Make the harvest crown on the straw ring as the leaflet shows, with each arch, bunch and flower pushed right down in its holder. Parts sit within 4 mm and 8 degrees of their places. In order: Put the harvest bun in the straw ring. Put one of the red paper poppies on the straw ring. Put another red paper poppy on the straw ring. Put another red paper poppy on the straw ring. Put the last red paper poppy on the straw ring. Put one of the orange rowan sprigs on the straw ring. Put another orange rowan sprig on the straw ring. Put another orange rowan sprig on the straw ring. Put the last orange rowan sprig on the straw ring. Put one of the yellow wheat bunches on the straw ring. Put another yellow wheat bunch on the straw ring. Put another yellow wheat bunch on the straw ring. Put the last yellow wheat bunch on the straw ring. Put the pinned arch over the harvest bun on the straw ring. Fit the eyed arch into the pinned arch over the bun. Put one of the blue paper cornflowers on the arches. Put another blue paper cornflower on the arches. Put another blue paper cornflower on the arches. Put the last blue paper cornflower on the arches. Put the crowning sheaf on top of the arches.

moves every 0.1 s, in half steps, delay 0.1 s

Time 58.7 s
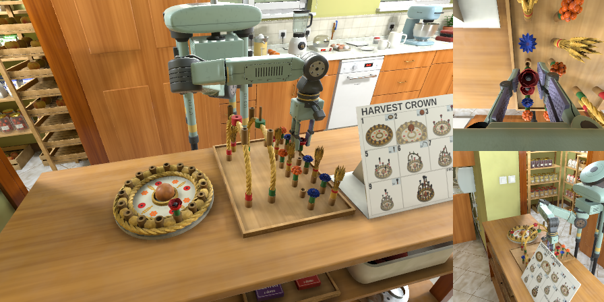C532 R558606426500600500403500477032e468551430

R465414498
R459414495
R456414494
R455414492
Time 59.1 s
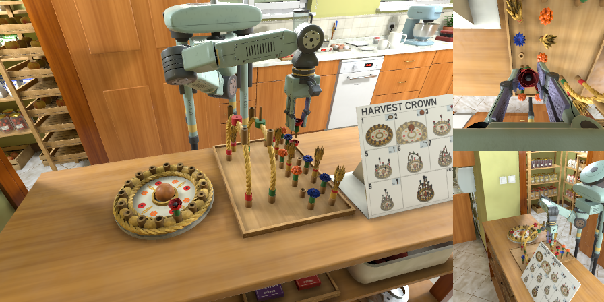C532 R551588426501600500403501477032e463545435

R452418491
R448420491
R442422492e475484522
R437428492
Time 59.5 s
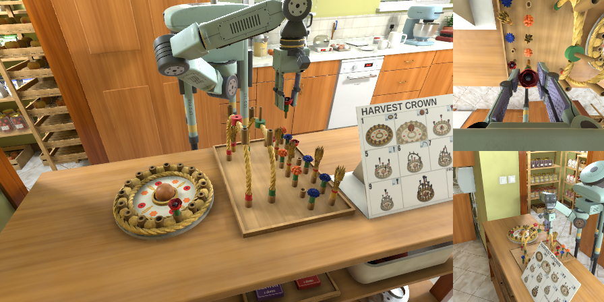C532 R540569424501600500403501477032e457539441

R425444487
R415462484e454496533
R407478482e443494546
R407492482e441494551
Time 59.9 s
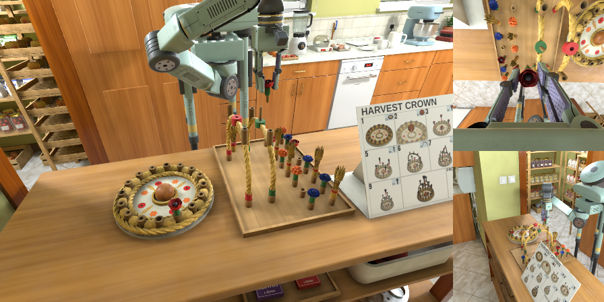C532 R524556422501600500403501477032e448538447

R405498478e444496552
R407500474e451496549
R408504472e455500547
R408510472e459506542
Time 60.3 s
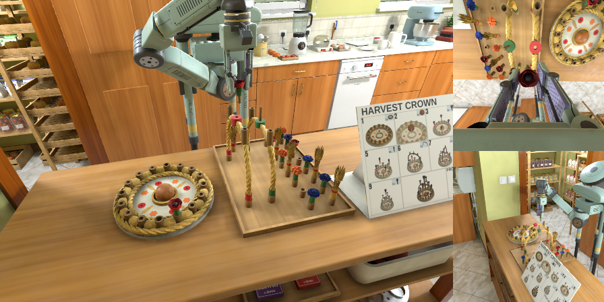C532 R503555417501600500403501477032e435537458

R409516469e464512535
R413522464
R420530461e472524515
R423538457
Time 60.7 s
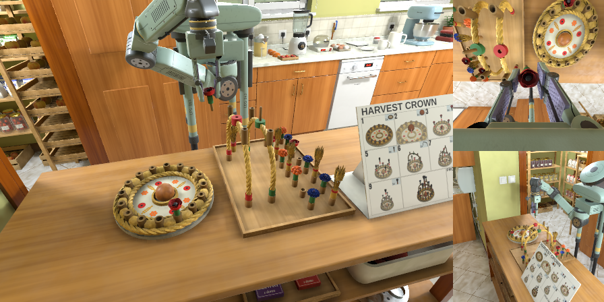C532 R483558410501600500403501477032e427540466

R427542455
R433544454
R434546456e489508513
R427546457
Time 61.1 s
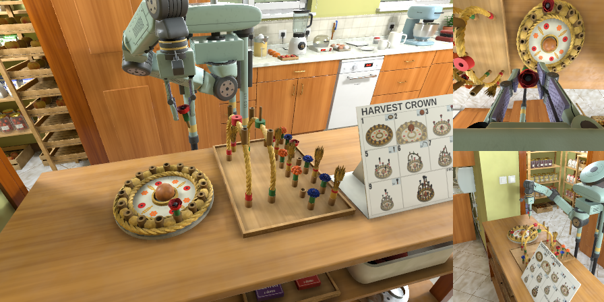C532 R467567400501600501403501477032e422547467

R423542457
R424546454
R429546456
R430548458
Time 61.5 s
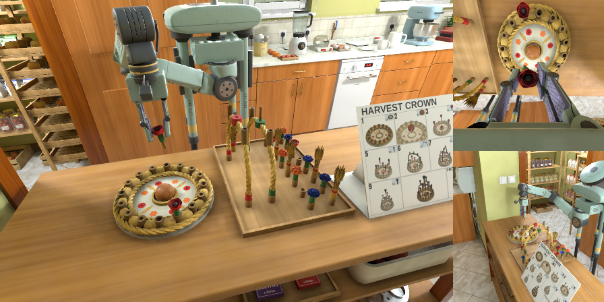C532 R450577390501600501403501477032e419551468

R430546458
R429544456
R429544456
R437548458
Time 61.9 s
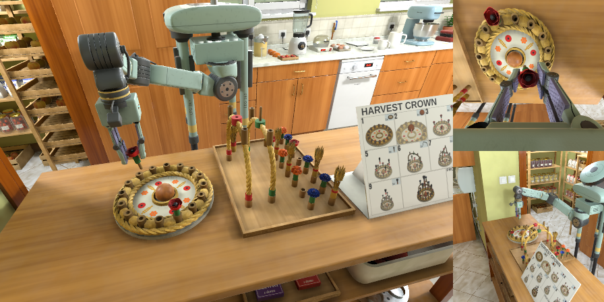C532 R434588381501600501403501477032e419557464

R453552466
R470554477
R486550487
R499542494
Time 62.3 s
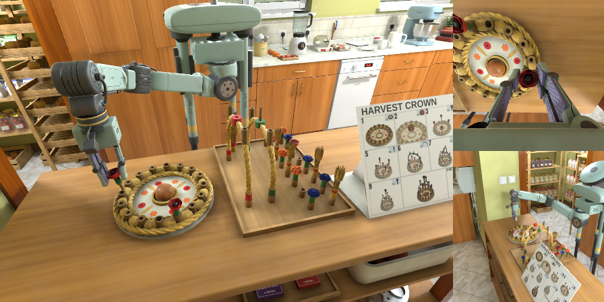C532 R423599374500600501403501477032e419563461

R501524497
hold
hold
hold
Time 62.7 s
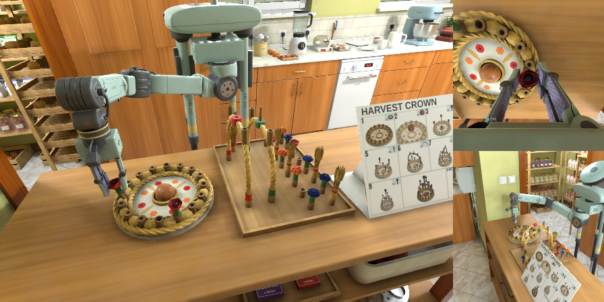C532 R422605373500600500403500477032e418565461

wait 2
R499502498498500510500
R496504497498500517500
R496506500497500520500
R496508500496500518500
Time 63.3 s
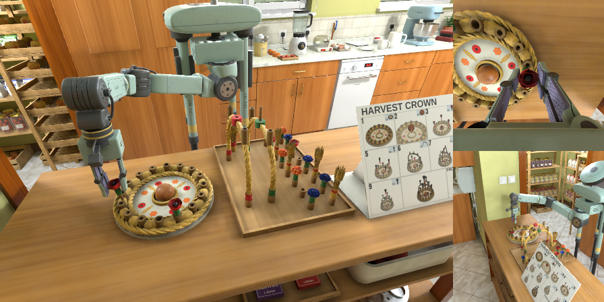C532 R422605373494600499403494477032e418564461

R497504499498500510500
hold
R500500500501500502500
hold
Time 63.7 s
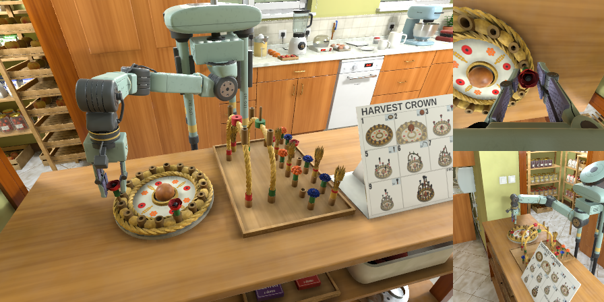C532 R422606373485599498404485477032e418563462

R500502500
R499506503
R499510503
R499512503
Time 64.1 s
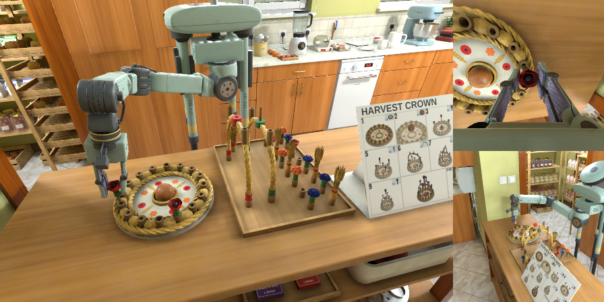C532 R422607373485599498404485477032e418563462

R501514502
R500518500
R500520500
R500520500
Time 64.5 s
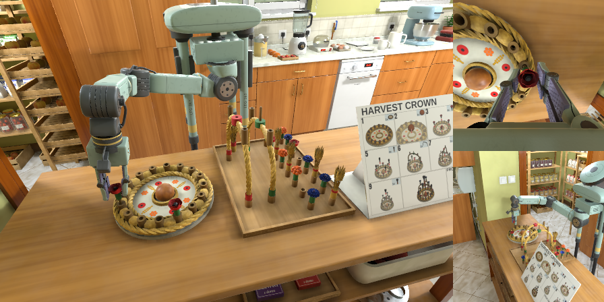C532 R422610373485599498404485477032e417565463

R502516499
R501512497
R499510498
R499508498
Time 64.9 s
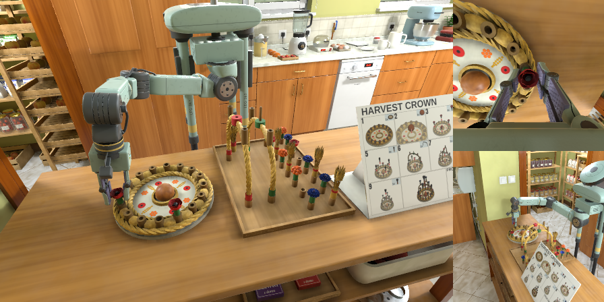C532 R422614373485599498404485477032e417567463

R499506498
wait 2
R499504498
R499500498
hold
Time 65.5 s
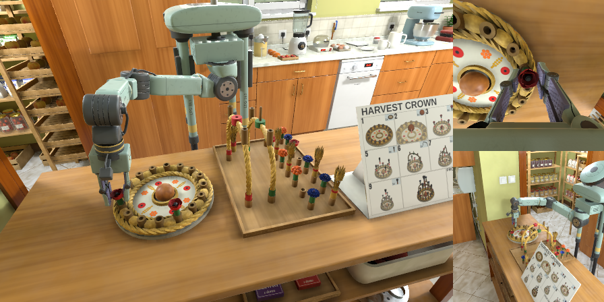C532 R422614373485599498404485477032e417567463

hold
hold
R498500501500500500521
hold
hold
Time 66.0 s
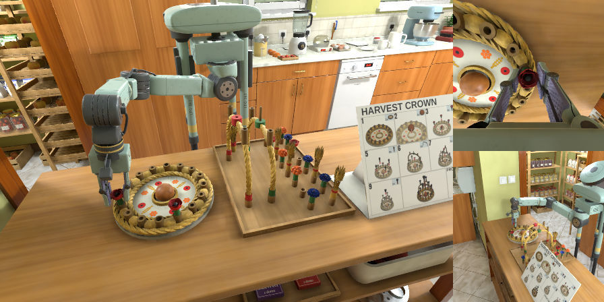C532 R422614373485599498404485477032e417567462

hold
hold
hold
hold
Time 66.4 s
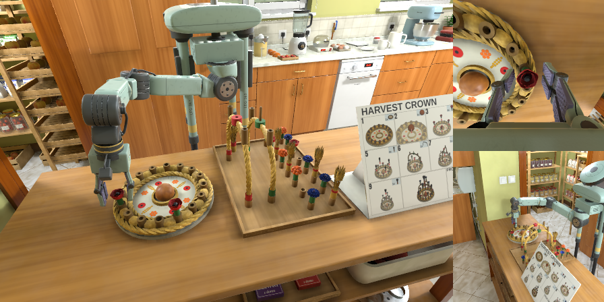C532 R421614373485599498404485477053e417567463

hold
R500476500
R501450502
R509432509
R517428520
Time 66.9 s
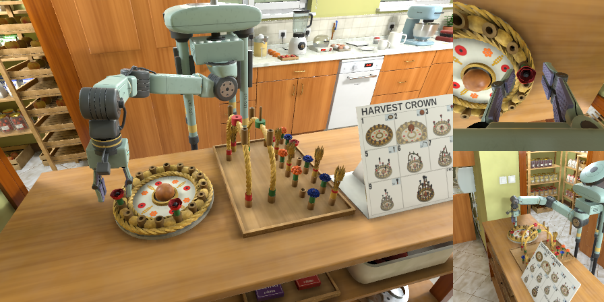C532 R421609373485599498404485477053e418564462

R536444542499500498500
R555462561501500497503
R562474571501500497503
R565474576501500497497
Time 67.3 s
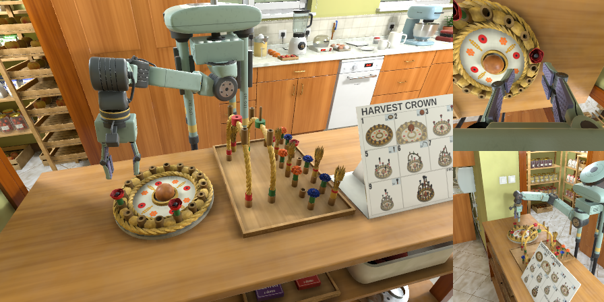C532 R429596382486599497404485477054e416558468

R569474575503502496500
R571476566502502495500
R572476568502500495500
R570476569
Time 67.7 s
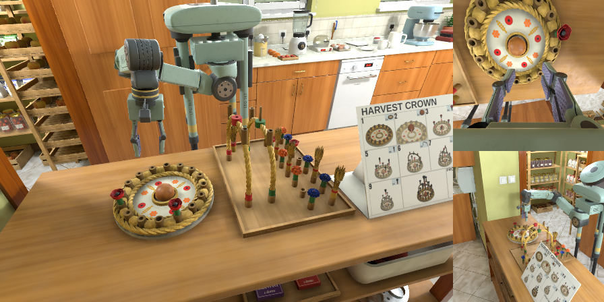C532 R444591398487599497403487478051e413554478

R570476569504500495500
R570478569
R570478569502500495503
R569474570502500495500e501490511
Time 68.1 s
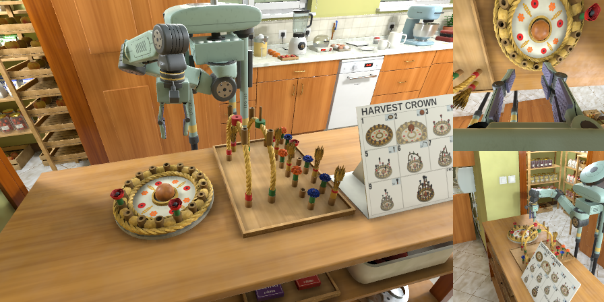C532 R460585413489599498403489477051e413549483

R564472570e502496499
R567472571503500496495e503500489
R573476565503500494500e509496482
R579482560e514494467
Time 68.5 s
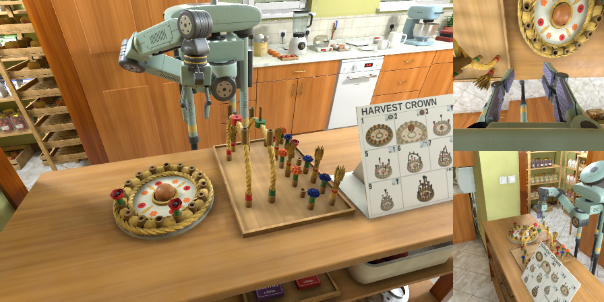C532 R474579429491600498403491477053e413547484

R585488546503500496500e525490453
R592490533503500496500e536486440
R597490526503500496500e547478435
R600492522502500495500e554474435
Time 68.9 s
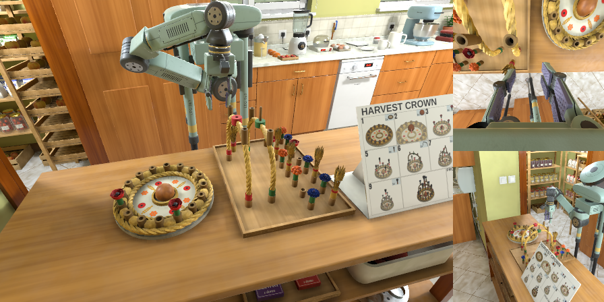C532 R493576439493600499403493477049e419545475

R603496520
R604502517502500495500e567474435
R605506510e573494421
R604512504502500495500e582510411
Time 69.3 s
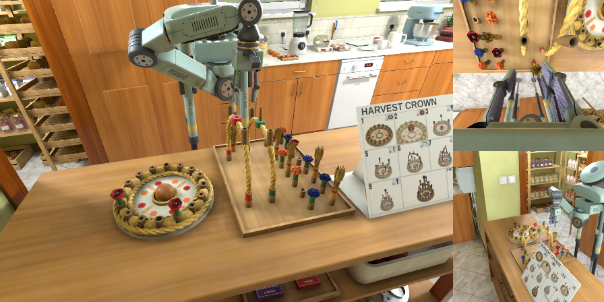C532 R515575444495600499403495477049e432538461

R601514494e586522414
R601516485500500496500e588522422
R597528478500500496500
R593542476499500494500e577524448
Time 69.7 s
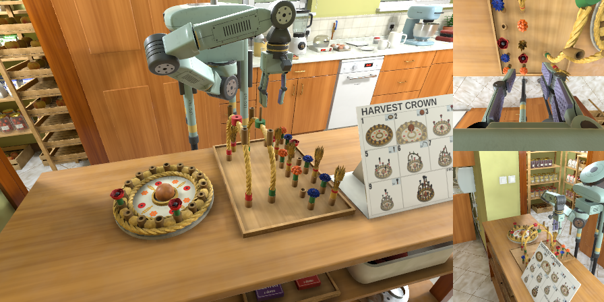C532 R537578443497600500403497477049e452540443

R575562479e561550445
R553582485500500496500
R531592490
R514592493
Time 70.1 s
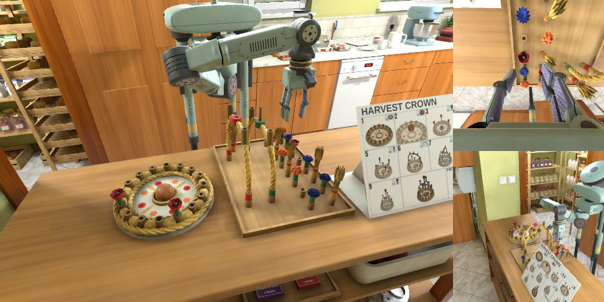C532 R553591439499600500403499477049e466547433

R506590494
R502580499e495540487
R499566503
R499548503
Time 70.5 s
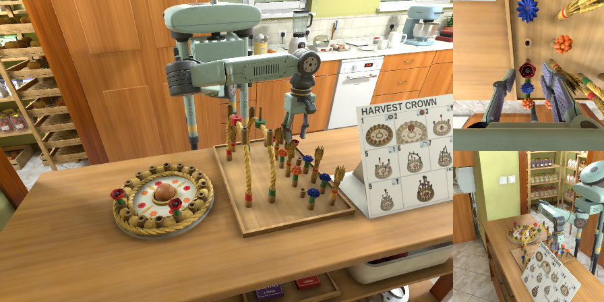C532 R555610438499600500403500477049e466556429

R500524500
R500508500
hold
hold
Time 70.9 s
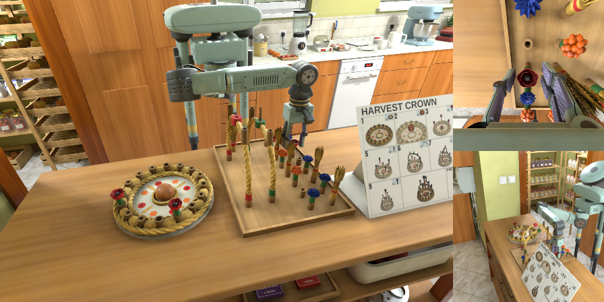C532 R555617438500600500403500477049e466559428

R502498499
R504498500500500500480
R503500501
hold
hold
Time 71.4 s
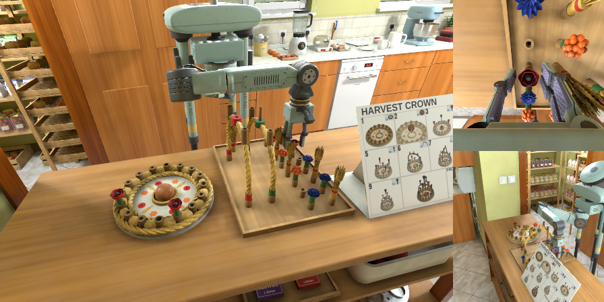C532 R556617438500600500403500477044e466559428

hold
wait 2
R500500500500500500496
hold
hold
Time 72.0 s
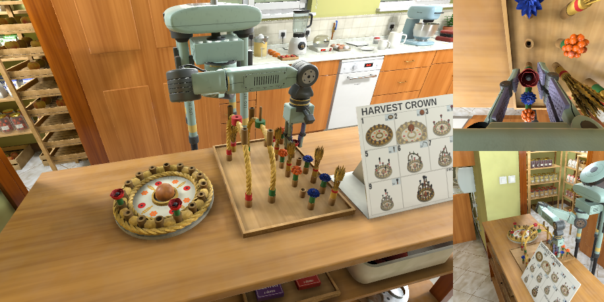C532 R556617438500600500403500477032e466559428

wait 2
R500494500
R500488500
R498482501
R498480501
R500480500
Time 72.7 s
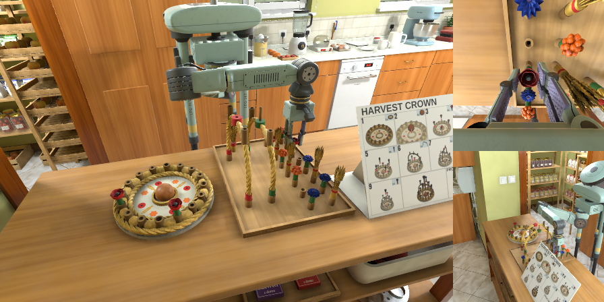C532 R556615439500600500403500477032e466557429

R502478499
R502476499
R502476499
R500484500
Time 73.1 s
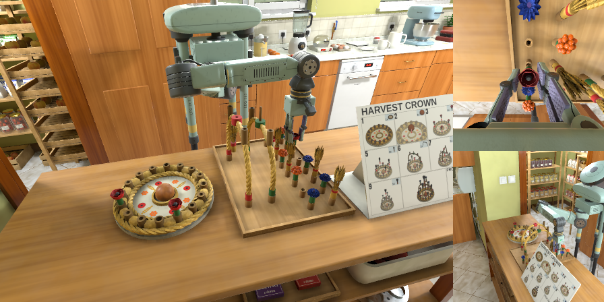C532 R556610438500600500403500477032e466555429

hold
hold
hold
R499482498
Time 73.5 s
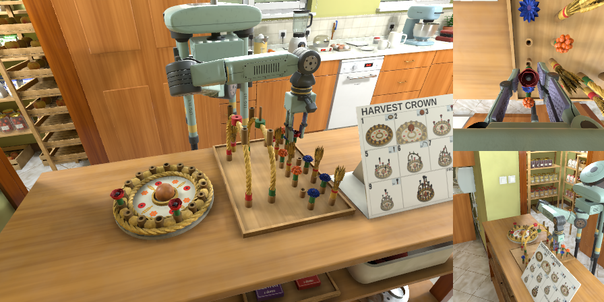C532 R556608438500600500403500477032e466554430

R496462497
R495446498
R494438501
R484430504e493478513
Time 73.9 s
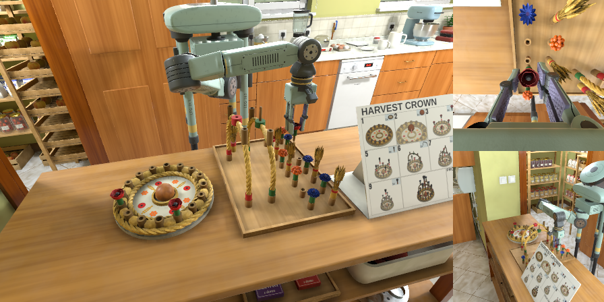C532 R555598438500600500403500477032e466551431

R472426506
R455430513
R439444521
R423460525
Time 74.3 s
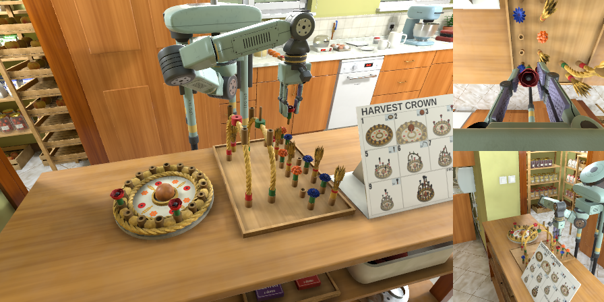C532 R547583440501600500403500478032e461546435

R412474522
R406486516e425526529
R404490510
R402492500e416512560
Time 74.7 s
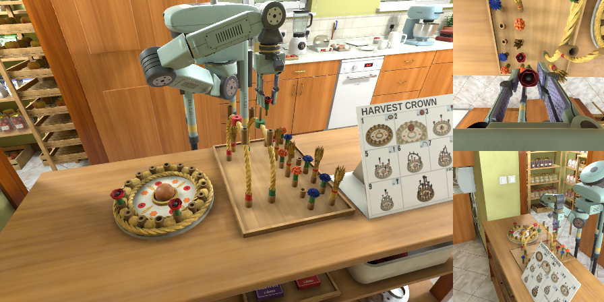C532 R528577445501600499403501477032e445548442

R405496491e416494581
R405496487e420496585
R407500482e430500587
R405502478e438500592
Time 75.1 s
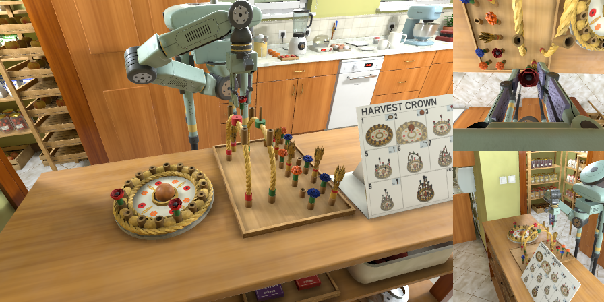C532 R507576442501600500403501477032e427550458

R406502477e448490598
R408504476e458496588
R408508476e466502577
R410514471e474504570
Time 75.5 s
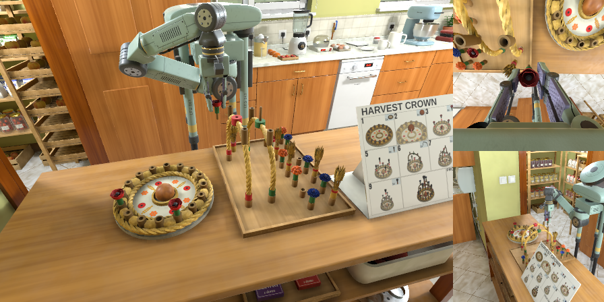C532 R486577437501600500403501477032e415550478

R413520464e483494566
R414524462
R417528463e488508538
R418532460e494500535
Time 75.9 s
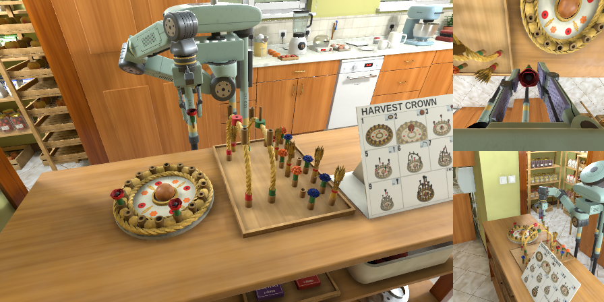C532 R467582430501600501403501477032e410551491

R421530458
R419532457
R420532461e491522505
R420534463e498498513
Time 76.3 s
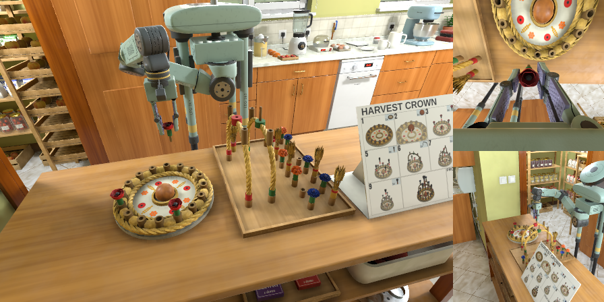C532 R448589421501600501403501477032e407555496

R425536465
R444546471e495514503
R467554481
R487550493
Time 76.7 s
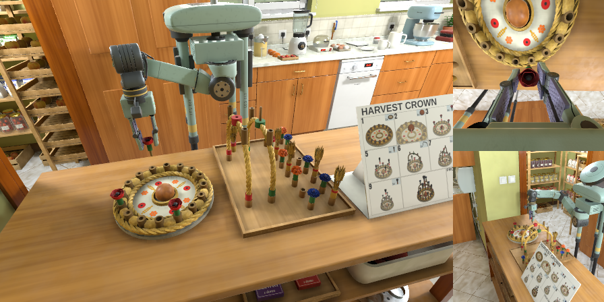C532 R434598414501600501403501477032e406557498

R497544499
R500524500
R500506500
hold
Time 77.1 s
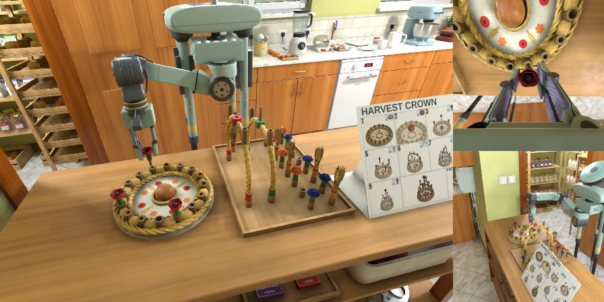C532 R433605414500600500403500477032e405561498

hold
R501506502
R502514504
R500518504
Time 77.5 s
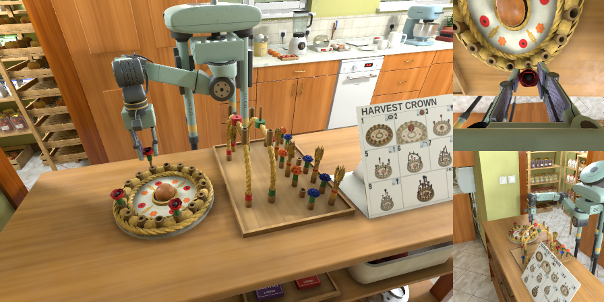C532 R433606414500600500403500477032e405561498

R500520504
R501520502
R500520500
R500522500
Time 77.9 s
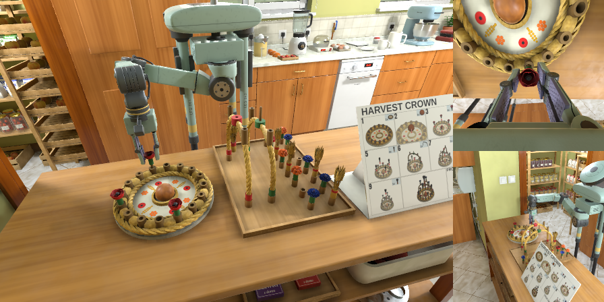C532 R433611415500600500403500477032e404563499

R500522500
R500516500
R500512500
R500512500
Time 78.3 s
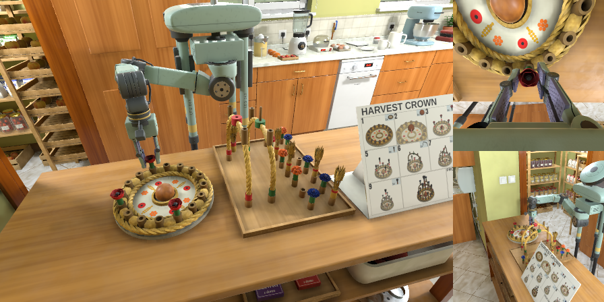C532 R433614415500600500403500477032e404565499

R499514498
hold
R498514501
hold
hold
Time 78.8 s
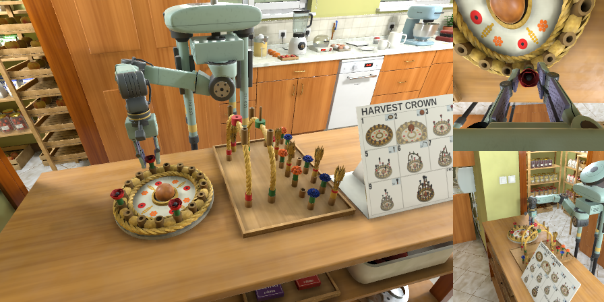C532 R433614415500600499403500477032e404565499

R498510501
R500506500502500499518
hold
hold
hold
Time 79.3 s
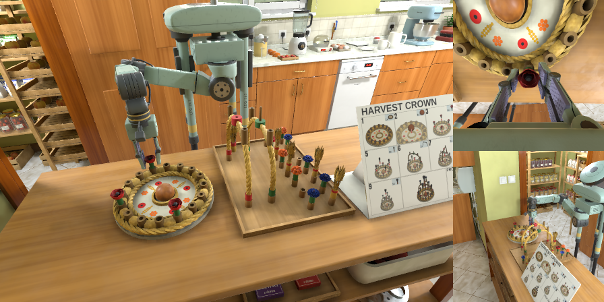C532 R433615415501600500403501477039e403565499

R500498500
hold
hold
hold
R500474500
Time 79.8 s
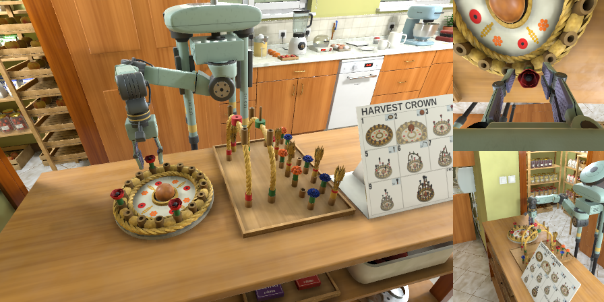C532 R433615415500600500403500477051e403565499

R504446498
R512432505
R524430515
R546444535
